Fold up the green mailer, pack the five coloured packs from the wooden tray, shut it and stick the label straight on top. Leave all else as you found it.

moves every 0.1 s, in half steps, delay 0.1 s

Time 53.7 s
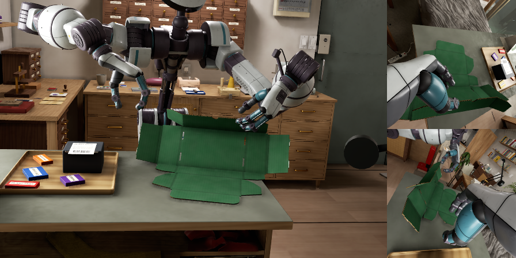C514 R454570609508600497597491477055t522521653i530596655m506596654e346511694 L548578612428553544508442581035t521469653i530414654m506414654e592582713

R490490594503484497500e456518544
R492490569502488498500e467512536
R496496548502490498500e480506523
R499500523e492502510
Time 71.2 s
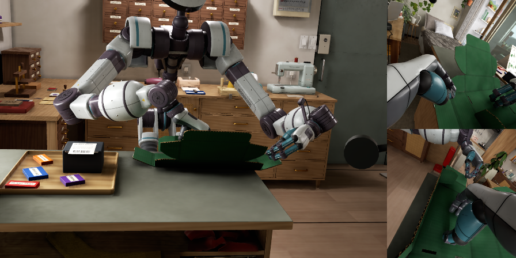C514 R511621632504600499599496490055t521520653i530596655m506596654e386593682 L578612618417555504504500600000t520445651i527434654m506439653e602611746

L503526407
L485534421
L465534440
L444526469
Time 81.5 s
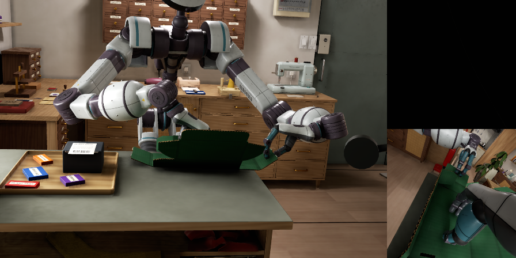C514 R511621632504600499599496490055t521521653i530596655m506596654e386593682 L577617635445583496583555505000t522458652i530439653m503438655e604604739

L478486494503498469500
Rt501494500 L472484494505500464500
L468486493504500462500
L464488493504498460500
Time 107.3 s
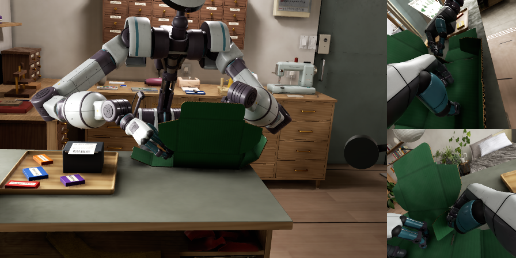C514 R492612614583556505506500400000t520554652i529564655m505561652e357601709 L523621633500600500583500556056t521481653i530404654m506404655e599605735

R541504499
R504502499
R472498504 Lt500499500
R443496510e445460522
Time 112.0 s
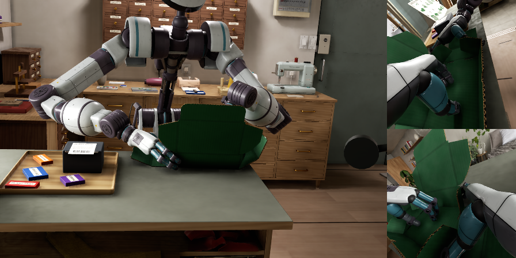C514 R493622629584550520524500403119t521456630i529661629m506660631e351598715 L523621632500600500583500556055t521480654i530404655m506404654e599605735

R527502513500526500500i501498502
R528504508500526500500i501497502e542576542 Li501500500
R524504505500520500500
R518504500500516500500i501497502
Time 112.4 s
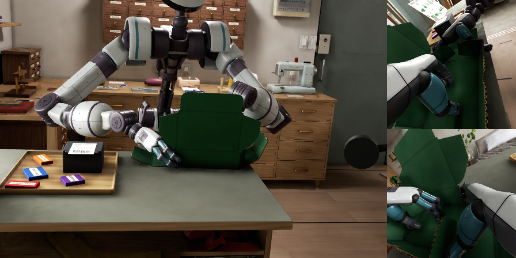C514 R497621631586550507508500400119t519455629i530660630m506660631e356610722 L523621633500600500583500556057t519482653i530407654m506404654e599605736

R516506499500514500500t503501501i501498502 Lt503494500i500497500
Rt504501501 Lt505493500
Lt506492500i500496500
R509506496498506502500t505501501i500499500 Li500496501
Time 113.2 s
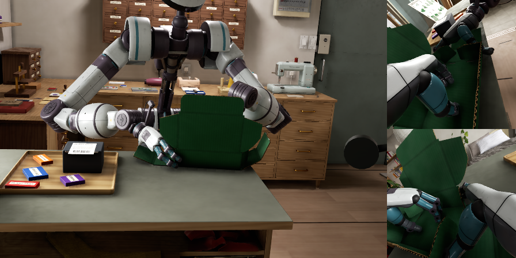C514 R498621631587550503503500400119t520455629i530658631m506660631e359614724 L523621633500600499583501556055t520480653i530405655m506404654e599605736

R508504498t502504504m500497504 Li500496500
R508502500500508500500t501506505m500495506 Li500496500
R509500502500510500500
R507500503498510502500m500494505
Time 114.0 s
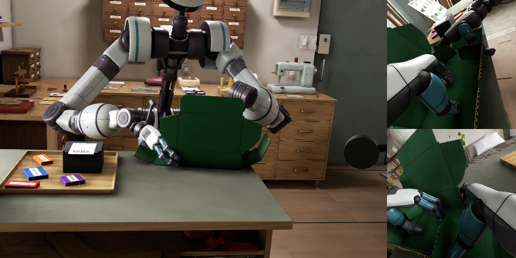C514 R498620632587549498498500400119t516456630i530660631m506651640e361618728 L523621632500600500583500555055t522479653i530403655m506404654e599605735

R508502498t505504503i500496503 Lt504495500
hold
Lt503496500i500498500
Rm500499500 Lt502496500
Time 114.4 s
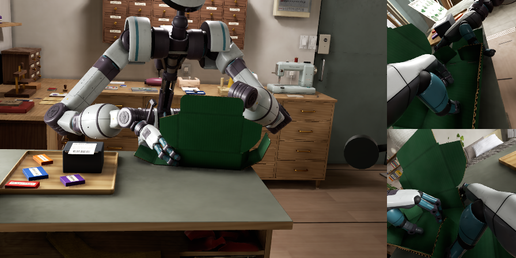C514 R498620632587549497497500400119t516457631i530657632m506652639e362618728 L523621633499600500583501555053t523478653i529404655m506404654e599605736

Lt502497500
L500512500
L500496500t501497500i501498500
L500470500t501498500
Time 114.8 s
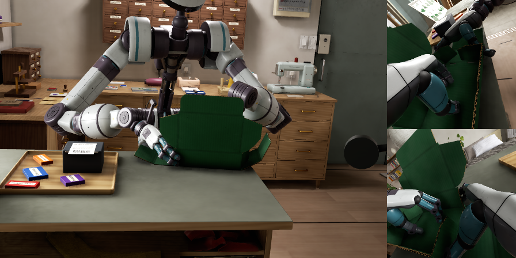C514 R499620632587549497497500400119t519458632i530657633m506651639e362619728 L523621633500600500583501556053t524477653i529403655m506404654e599605736

Rt503503502i500498501m500499501 L500436502i501500500
Rt501503502i500497502m500498502 L501412506t498503500i500501500
Rt501503502 L499404506i500502500
Rt500503502i500497502 L499402504t498503500
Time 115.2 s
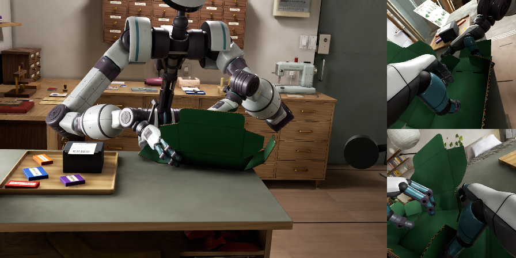C514 R499620632587550496496500400119t521462634i530654635m506649640e363620729 L523605633499600499583502556054t523478653i530403655m506404654e601599732

Rt500504503i500497502m500498501 L500402502t499502500
Rt500504503i500497502 L513408501500504502500
Rt500504503i500497502 L543424499499512506500
Rt500504503i500497503m500499501 L575448498498520511500
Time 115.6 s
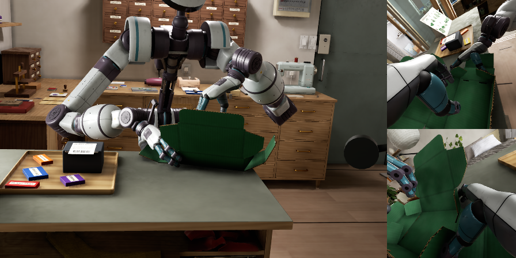C514 R499620632587550496496500400119t521466637i530651637m506648641e363620729 L526586634497600498585503553055t522479653i530404655m506404654e603591726

Rt500504503i500497502 L599482495499526513500
Rt500505503i500497502m500497502 L609504491497530513500
Rt500505503i500496502m500499500 L612516490497530513500
Rt500505503m500496502 L612514490497530513500
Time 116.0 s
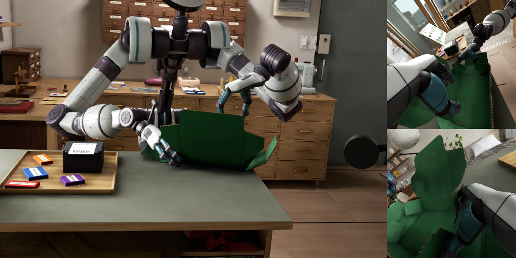C514 R499620632587550496496500400119t521471642i529647639m506646643e363620729 L547585632487599497593513535055t522479653i530404655m506404654e609589731

Rt500505502i500496502m500500499 L610512491499530513500
Rt500506503i500494504 L608510489499530513500
Rt500502503i500497503m500502499 L610510489499530513500
Rt500498500i500501500m500503499 L608512489496528511500
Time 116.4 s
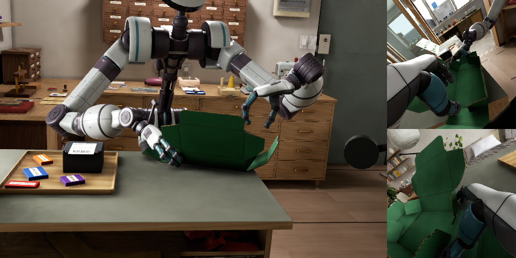C514 R499620632587550496495500400119t521477645i529642643m506645642e363620729 L569587630477597499596523514055t522480653i530404655m506404654e611585731

Rt500494497i500504498m500503499 L600512489498526511500e512452481
Rt500493496i501505498m500503499 L586510492498522509500e521438483
Rt500492496i501505499m500502500 L564508494499516504500e522440489
Rt500493497i500505498m500503499 L542504497498510500500e517456492
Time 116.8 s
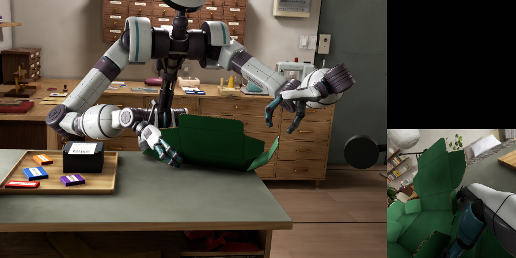C514 R499620632587550496495500400119t521470642i530648641m506649641e363620729 L587588628469595501595531498055t522480653i530404655m506404654e615575728

Rt500495497 L518504500500506500500e507478496
hold
hold
hold
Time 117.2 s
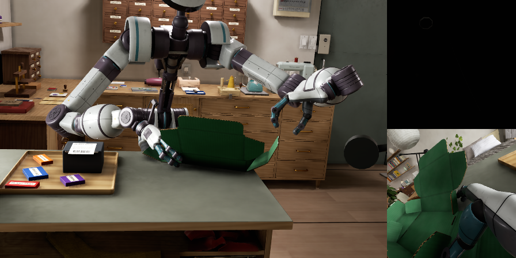C514 R499620632587550496496500400119t521464639i530651639m506651640e363620729 L589589629469595501595531495055t522480653i530404655m506404654e616572727

hold
hold
hold
L500500502
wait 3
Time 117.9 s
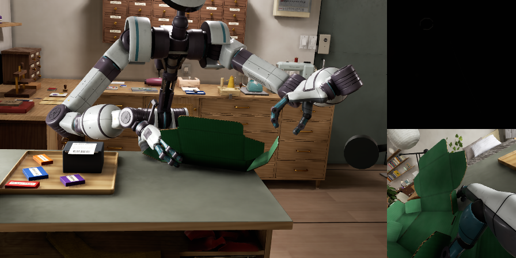C514 R499620632587550496496500400119t521465639i530651639m506651640e363620729 L589589629469595501595531495055t522480653i530404655m506404654e616572727

L499502496496500501500t500497500i500503500m500502500
L497504495490500502500t500494500i500506500m500506500
L496510491482502504500t500495500m500509500
L494514489477502505500t500496500i500506500m500505500
L491518486471502506500t499496500i500506500m500505500
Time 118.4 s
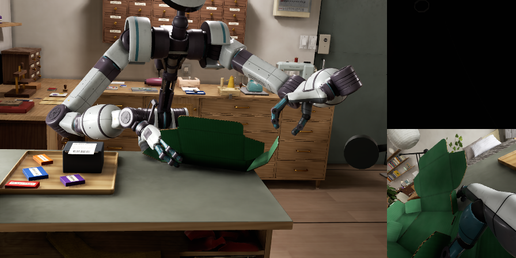C514 R499620632587550496496500400119t521465639i530651639m506651640e363620729 L588590627467594493594532492044t522475653i530410655m506411654e616575729

L488522484469504507500m500503500
L487530486473504506500t500496500
L484538491478502505500t500497499i500503499
L481544498488500503500t501492498i500505498m500503499
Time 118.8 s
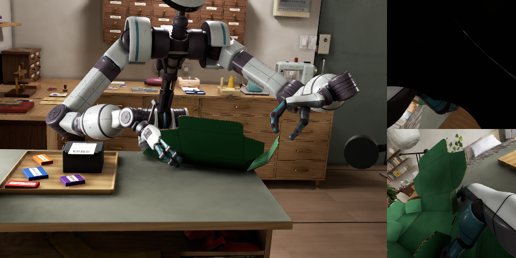C514 R499620632587550496496500400119t521465639i530651639m506651640e363620729 L586595623463590476593534483036t521471653i530415655m506414654e616582733

L478544503t500499500i500499500m500501500
L480542504
L484534503m500499501
L492518502
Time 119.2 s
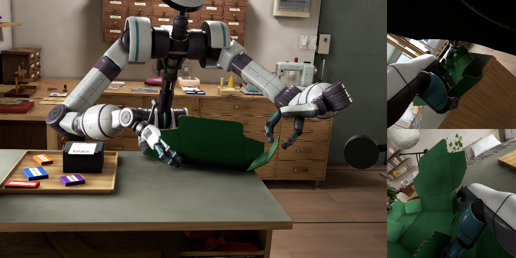C514 R499620632587550496496500400119t521465639i530651639m506651640e363620729 L582604624462589473592534482033t521469653i530415655m506415654e614588736

L498506500
hold
hold
Lt500498500i500502500m500502500
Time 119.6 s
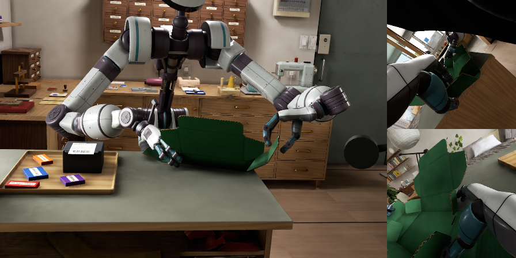C514 R499620632587550496496500400119t521465639i530651639m506651640e363620729 L581605624462589473592534482034t521469653i530415655m506415655e614588736

Lt500494500i500505500m500506500
Li500505500
Lt500495500i500506500m500506500
Lt500496500i500506500m500506500
Lt500496500i500506500m500506500
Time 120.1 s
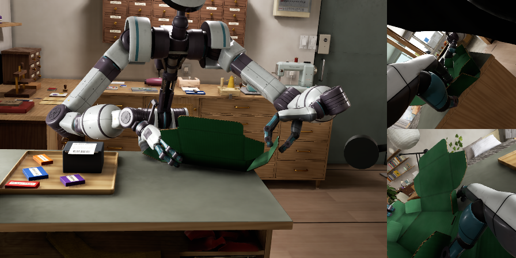C514 R499620632587550496496500400119t521465639i530651639m506651640e363620729 L581605624462589473592534482021t522463653i530421655m506422655e614588736

Lt500496500i500506500m500506500
Lt500496500i500506500m500506500
Lt500496500i500506500m500506500
Lt500495500i500506500m500506500
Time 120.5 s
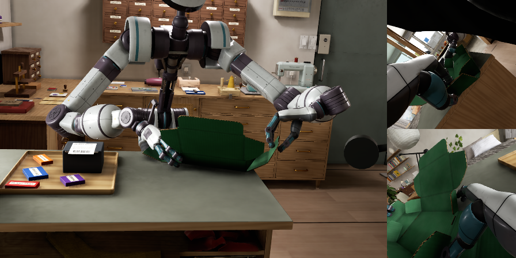C514 R499620632587550496496500400119t521465639i530651639m506651640e363620729 L581605624462589473592534482009t522459653i530428655m506429655e614588736

Lt500495500i500506500m500506500
Lt500495500i500505499m500504499
Lt500499500i500502499m500501499
Lt501487495i499509496m500505497
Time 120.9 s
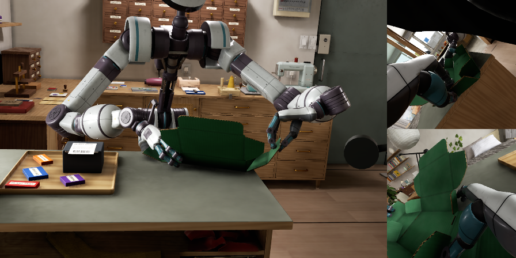C514 R499620632587550496496500400119t521465639i530651639m506651640e363620729 L581605624462589473592534482001t522455654i530433655m506434655e614588736

Lt503474489i499517492m501509495
Lt504465484i498523489m501512494
Lt504467485
hold
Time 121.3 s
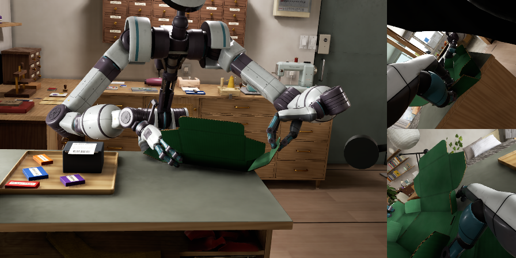C514 R499620632587550496496500400119t521465639i530651639m506651640e363620729 L581605624462589473592534482000t523452653i533435654m506435654e614588736

hold
hold
hold
R498500492498496500500t500502501i500496503m500498502 L497500505500498500500
R497500484498490502500t500506503i500493505m500494505 L494502510500496500500e512506518
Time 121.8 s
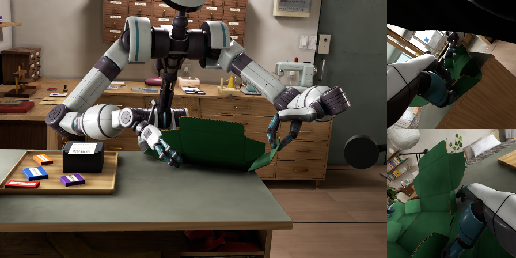C514 R499620632587550497496500400119t521465639i529650640m506651641e363619728 L581605624462588472592534483000t523452653i533436654m506435654e614588736

R492498473497484503500t500509505i500490507m500491507 L493502514500492500500
R491498467497480503500t500510506i500495504m500489508 L489502515500490500500
R492498461497478503500i500495504m500495504 L486500519500488500500
R494498460497478503500t500504503i501498502m500496503 L484500522500488500500
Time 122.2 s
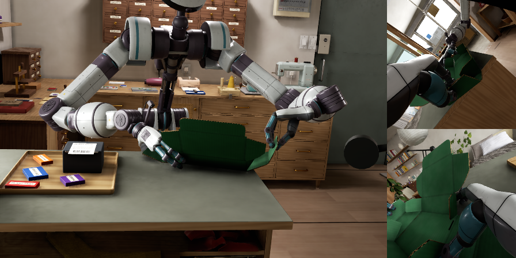C514 R498620626585552507509497400119t521475645i529642646m506640649e357608717 L579605627465589470594533489000t523452653i533436654m506435654e618591743

R493500467497480503500t500504503i501495502m500497501 L484500522500488500500
R488500474498484502500t500511503i500485506m500492502e483438457 L484502522500488502500
R488500480498486500500t501524505i500477507m500488502 L484502522500488502500
R486498483500486500500t501524504i500478507m500485504 L482502522500488502500
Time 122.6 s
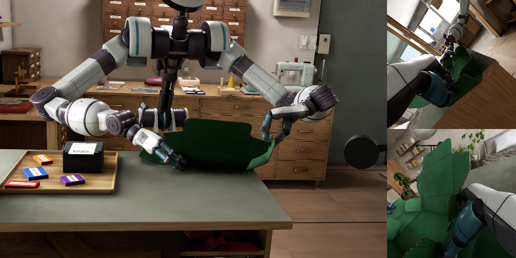C514 R496620620583553516522496402119t521487650i529628652m506633651e354595708 L576605631468589467594533498000t523452653i533436654m506435655e620595750

R490502484500488500500t500511502i500489504m500488504 L482502522500488500500
R491500486500488500500t500501502i500495503m500491503e500480482 L484502520500488500500t504467485i495521490m501513493
R494502489500490500500t500484499i501514497m500508500e503488487 L487502515500490502500
R494500491500492500500t500481497i501521494m499516497 L490502510498494502500
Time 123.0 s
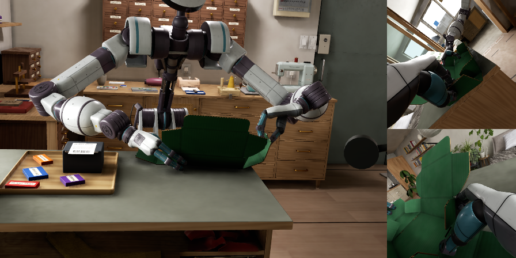C514 R494620618582553523530496405104t522496653i529619656m506622655e354591704 L573605635471589464594533505000t522452653i532436654m508434655e622598757

Rt500482494i501524490m499519494 L493500506
Ri500515493m500512495
Rt500494497i500508496m500504498 L500500500
Rt502497498i500505496m500499500
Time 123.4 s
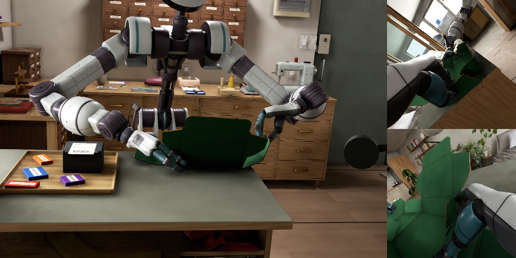C514 R493620617581553524531496405119t521478647i530640649m506640649e354591704 L572605636470588463594534506000t523452653i532436654m508434655e622598759

Rt500498499i500503498
Ri500500499
Ri500501499
Rt500501500
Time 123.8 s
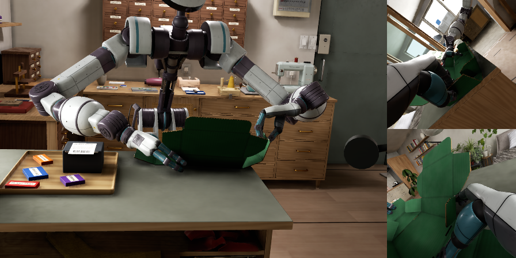C514 R493620617581553524531496405119t521477646i530637650m506639650e354591704 L572605636470588464594534506000t523452653i532436654m508435655e622598759

Rt500501501
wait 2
R496502501498496500500i501506496 Lt505467485m499513493
R494506501496492499500i501506495
R492512502493492497500i501507495
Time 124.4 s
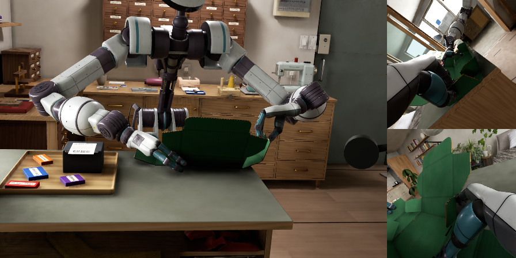C514 R493620617581553525533495406119t521478647i530638650m506638650e354592705 L572605636470588464594534506000t523452653i532436654m507434655e622598759

R495516503491494496500i500501498
R498516502489496496500i500498500
R501518504491496498500t495499499i500496502
R503516503494498499500t491499499i501496502
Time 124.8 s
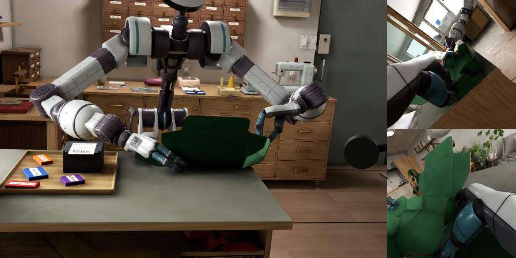C514 R492622618581552526536489407119t529479648i530640648m506638650e355595707 L572605636470588463594534506000t522452653i532436654m507435655e622598759

Rt488499498
Rt486499498i500499500
Rt484499498i500501500
R505510503t483499499
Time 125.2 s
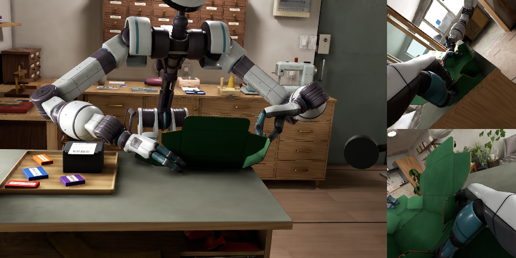C514 R492623618581553526537489408119t530479647i530637649m506639650e355595707 L572605636470588463594534506000t522452653i532436654m507435655e622598759

R504502501500498500500t481499499
R502492500502498502500t479499498
R492490500502496502500t480499498e492486493
R482492504498494502500t484499497e490488500
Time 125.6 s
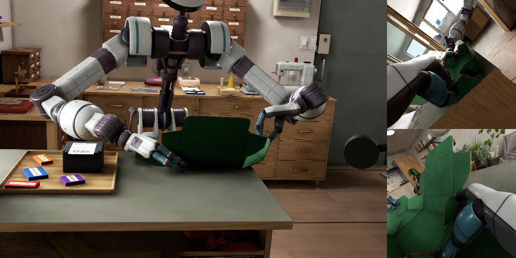C514 R492621618581552528537493407119t521479647i529637649m506639650e355593705 L572605636470588464594534506000t523452653i532436654m507435655e622598759

R484498510496494501500
R489502515494496499500
R497512515489496496500t494498499
R503520512487498495500t495497499
